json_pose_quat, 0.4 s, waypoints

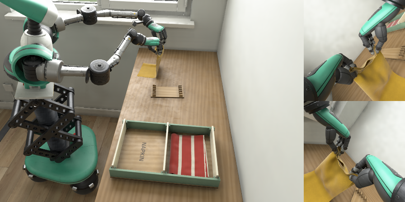R 710 16 192, 38 4 -93, 92 9 38, 0, tips 16 36 124, 22 49 125, 5 47 125, -13 47 122, -27 49 110. L 757 116 191, 24 -30 -92, -58 72 -38, 0, tips 16 -48 121, 22 -58 126, 3 -55 125, -13 -50 121, -28 -52 109. Base. Camera 341 -1290 975, 19 73 -66, 97 -24 0
{"right": {"position": [0.710, 0.016, 0.192], "rotation": [0.129, 0.659, 0.727, 0.144], "gripper": 0.000, "thumb": [0.016, 0.036, 0.124], "index": [0.022, 0.049, 0.125], "middle": [0.005, 0.047, 0.125], "ring": [-0.013, 0.047, 0.122], "little": [-0.027, 0.049, 0.110]}, "left": {"position": [0.757, 0.116, 0.191], "rotation": [0.064, -0.323, 0.926, -0.183], "gripper": 0.000, "thumb": [0.016, -0.048, 0.121], "index": [0.022, -0.058, 0.126], "middle": [0.003, -0.055, 0.125], "ring": [-0.013, -0.050, 0.121], "little": [-0.028, -0.052, 0.109]}, "base": [0.000, 0.000, 0.000]}

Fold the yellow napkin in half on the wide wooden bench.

{"right": {"position": [0.715, 0.014, 0.164], "rotation": [0.145, 0.665, 0.716, 0.158], "thumb": [0.021, 0.074, 0.103], "index": [0.018, 0.025, 0.113], "middle": [0.005, 0.036, 0.119]}, "left": {"position": [0.765, 0.112, 0.163], "rotation": [0.070, -0.310, 0.927, -0.200], "thumb": [0.021, -0.077, 0.103], "index": [0.020, -0.033, 0.115], "middle": [0.005, -0.044, 0.120], "ring": [-0.013, -0.049, 0.122]}, "base": [0.000, 0.000, 0.001]}
